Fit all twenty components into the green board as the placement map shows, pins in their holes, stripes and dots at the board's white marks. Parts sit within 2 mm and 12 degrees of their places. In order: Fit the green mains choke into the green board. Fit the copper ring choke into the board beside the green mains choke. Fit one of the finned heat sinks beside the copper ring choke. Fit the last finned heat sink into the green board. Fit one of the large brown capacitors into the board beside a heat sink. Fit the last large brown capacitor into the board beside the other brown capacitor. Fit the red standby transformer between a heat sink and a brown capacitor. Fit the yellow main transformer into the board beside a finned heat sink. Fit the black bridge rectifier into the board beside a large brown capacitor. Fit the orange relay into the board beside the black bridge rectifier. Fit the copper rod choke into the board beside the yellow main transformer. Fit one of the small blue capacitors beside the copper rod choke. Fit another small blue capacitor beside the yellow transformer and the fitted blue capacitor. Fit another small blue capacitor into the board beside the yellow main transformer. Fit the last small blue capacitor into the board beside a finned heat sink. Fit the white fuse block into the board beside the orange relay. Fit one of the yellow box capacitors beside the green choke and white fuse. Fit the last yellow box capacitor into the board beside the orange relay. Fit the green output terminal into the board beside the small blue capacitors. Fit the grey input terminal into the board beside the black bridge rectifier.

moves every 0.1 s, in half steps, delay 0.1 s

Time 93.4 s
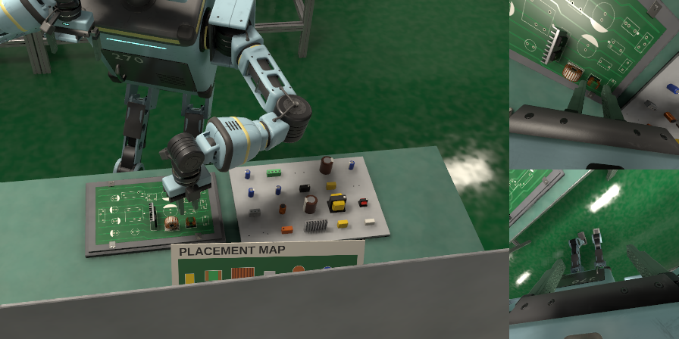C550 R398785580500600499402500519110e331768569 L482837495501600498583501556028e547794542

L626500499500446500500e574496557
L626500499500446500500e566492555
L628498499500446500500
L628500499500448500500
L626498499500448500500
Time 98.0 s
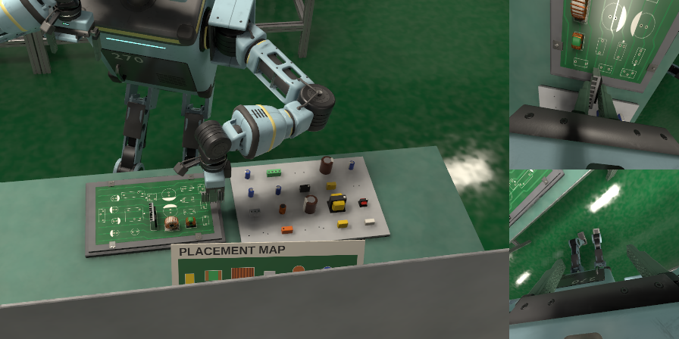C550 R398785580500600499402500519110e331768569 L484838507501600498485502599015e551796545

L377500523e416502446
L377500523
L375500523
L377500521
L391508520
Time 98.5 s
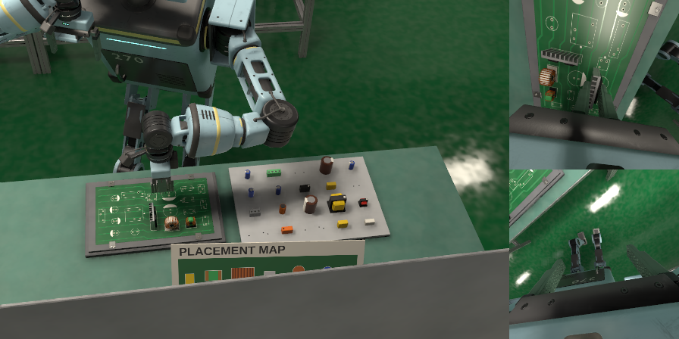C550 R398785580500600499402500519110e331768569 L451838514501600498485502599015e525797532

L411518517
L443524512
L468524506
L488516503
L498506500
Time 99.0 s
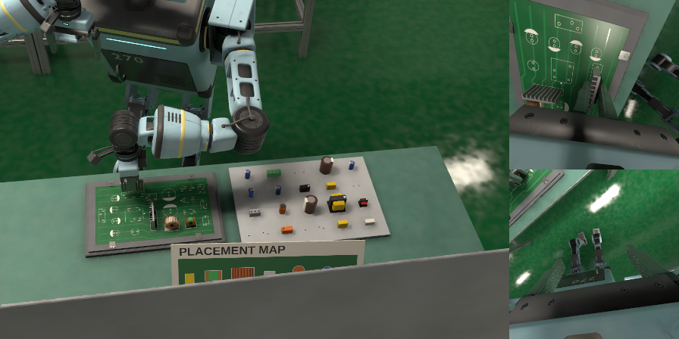C550 R398785580500600499402500519110e331768569 L437843517500600498485502599015e512799530

hold
L500500500
L500502500
L500508500
L500514500
L500514500
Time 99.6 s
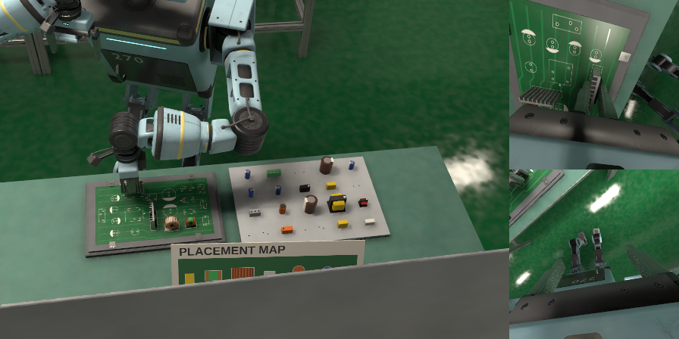C550 R398785580500600499402500519110e331768569 L436845517500600498485502599015e512800530

L500510500
L500508500
L500508500
L500506500
hold
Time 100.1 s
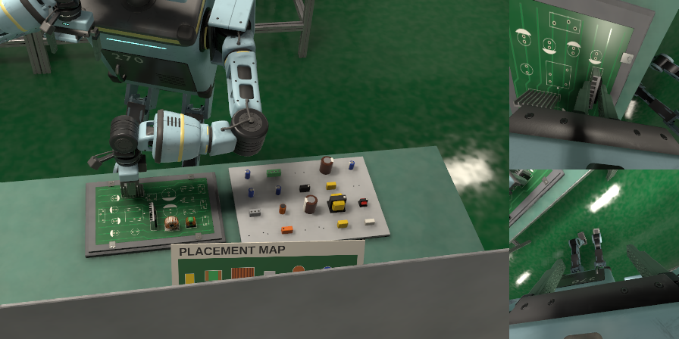C550 R398785580500600499402500519110e331768569 L436847517500600498485502599015e512801530

hold
L500502500500500500532
hold
hold
hold
hold
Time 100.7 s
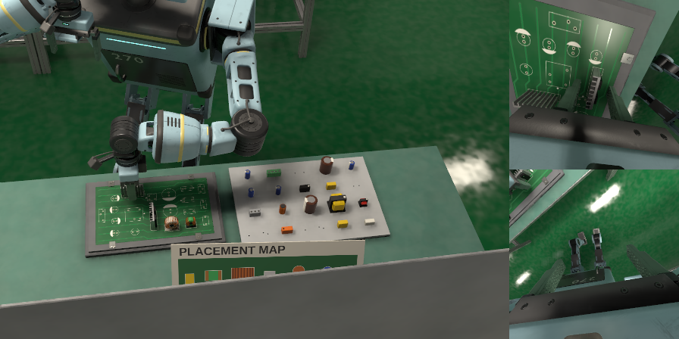C550 R398785580500600499402500519110e331768569 L436847517500600498485502599047e512802530

hold
L500490500
L500474500
L510460501
L527452506
L553460512
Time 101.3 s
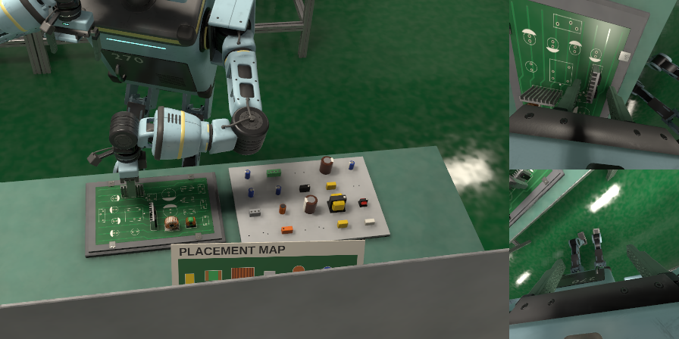C550 R398785580500600499402500519110e331768569 L438841517500600498485502599047e515798530

L582478518
L606494522
L616500526e613494542
L622500527
L622500527
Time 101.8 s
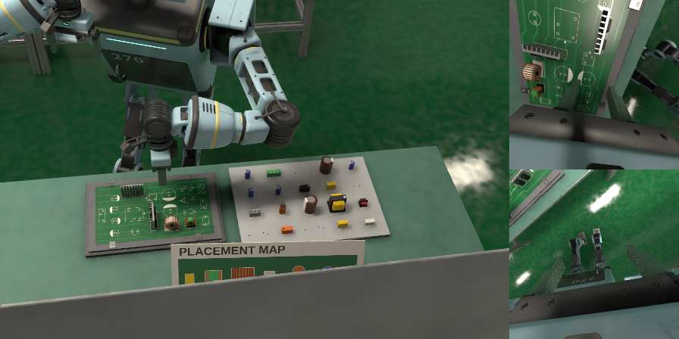C550 R398785580500600499402500519110e331768569 L463837522500600497485503599047e541796539

L624500527
L622500525
L622500527
L622498527
L622498527
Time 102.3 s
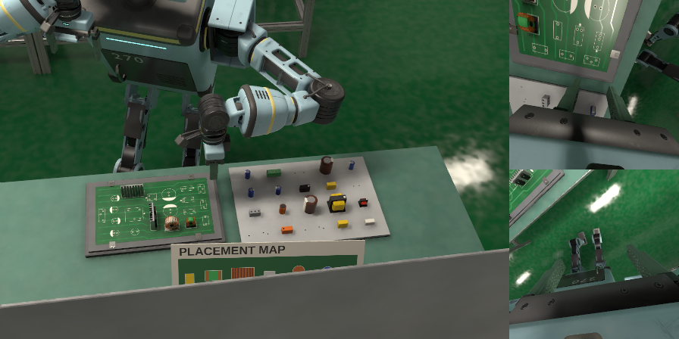C550 R398785580500600499402500519110e331768569 L497837530500600498485502599047e569793564

L622500527
L624500527
L620498527
L622498527
L624498527e518472611
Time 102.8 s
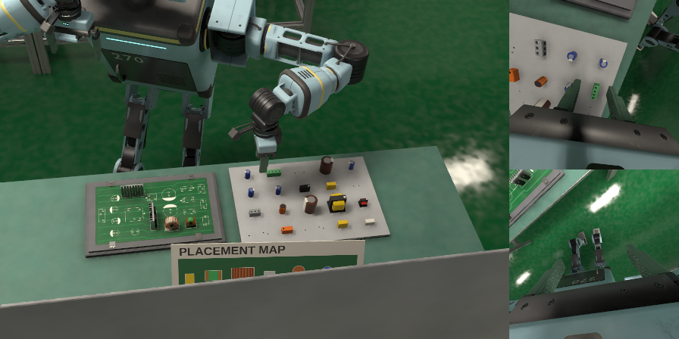C550 R398785580500600499402500519110e331768569 L529837537500600499485501599047e583785597

L624500527e509480602
L622500527e503482592
L614500526e497482572
L598502523e496488554
L573508517e497494536
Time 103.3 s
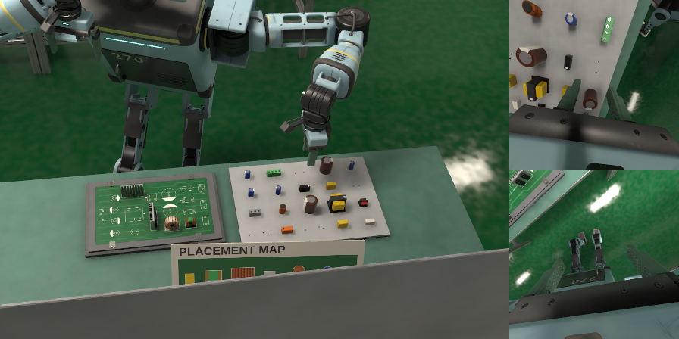C550 R398785580500600499402500519110e331768569 L561837544499600499485501599047e584780619

L545518511
L520518505
L506508502
L500502500
L500500500
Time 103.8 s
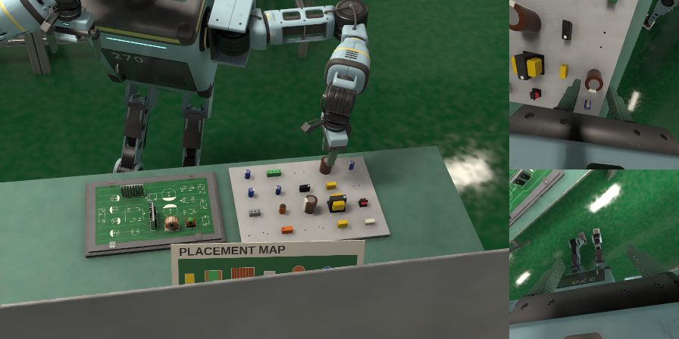C550 R398785580500600499402500519110e331768569 L570840545500600499485501599047e584779622

hold
L500508500
L500520500
L500530500
L500534498
L500530500
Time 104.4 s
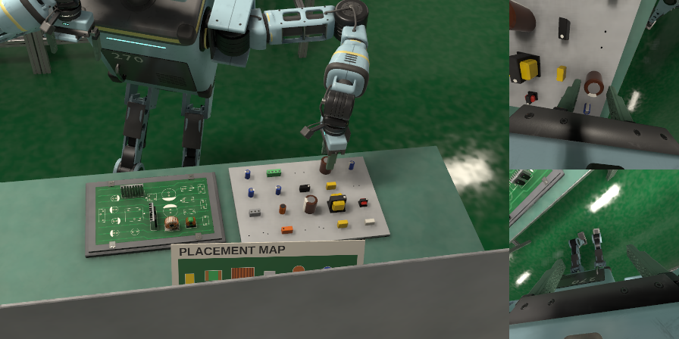C550 R398785580500600499402500519110e331768569 L570846545500600499485501599047e584779621

L500520500
L500512500
hold
hold
hold
L500500500500500500460
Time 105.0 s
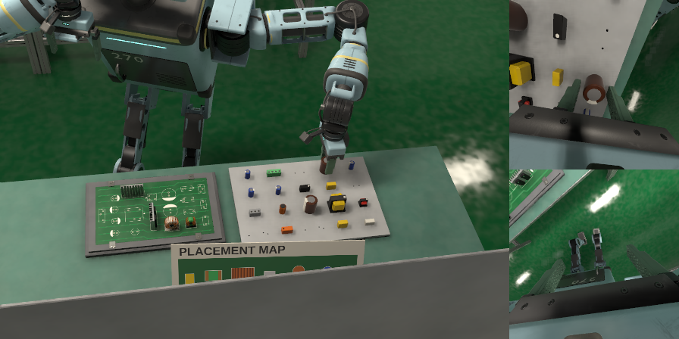C550 R398785580500600499402500519110e331768569 L570849545500600499485501599047e584779621

L500500500500500500460
L500500500500500500460
L500500500500500500490
L498490500500500500490
L498472500500500500490
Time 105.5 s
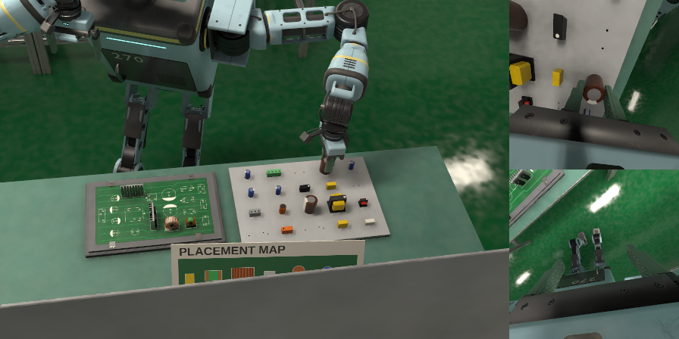C550 R398785580500600499402500519110e331768569 L569848545500600499485501599034e584779621

L488454495500494500500
L469442488500488500500e501506486
L444452476500478500500e504514466
L415476464500464500500e506518441
L392494456500456500500
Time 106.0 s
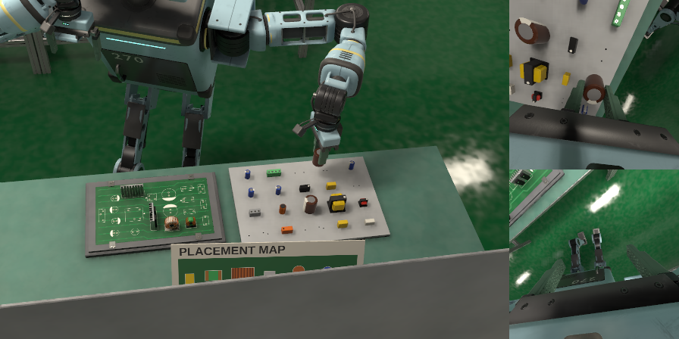C550 R398785580500600499402500519110e331768569 L558837541500600499468501595034e584781614

L382500452500452502500
L378502453500448502500
L378502453500448500500
L378502451500448500500
L378500451500448502500
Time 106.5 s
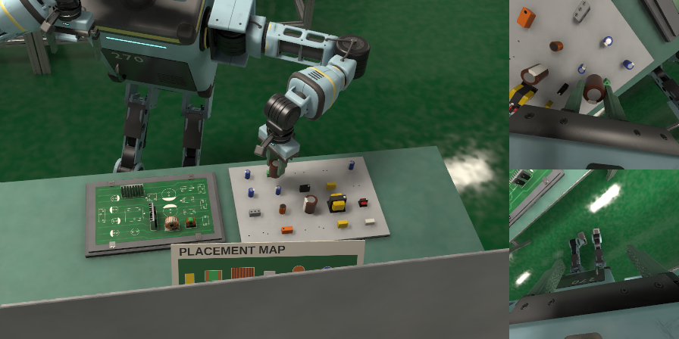C550 R398785580500600499402500519110e331768569 L526837528501600499429501571034e580788584

L380500453500448502500
L378502451500448500500
L378502451500448500500e422520389
L378500453498448500500e412512398
L380500455498448500500e407510411
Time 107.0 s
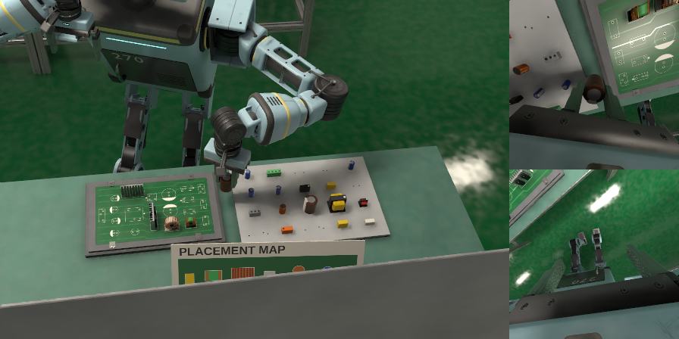C550 R398786580500600499402500519110e331768569 L493837515501600499404501530034e560795553

L380500453500448500500
L386506454500452500500
L401514461498458500500
L428522473498468500500
L457528483500480500500
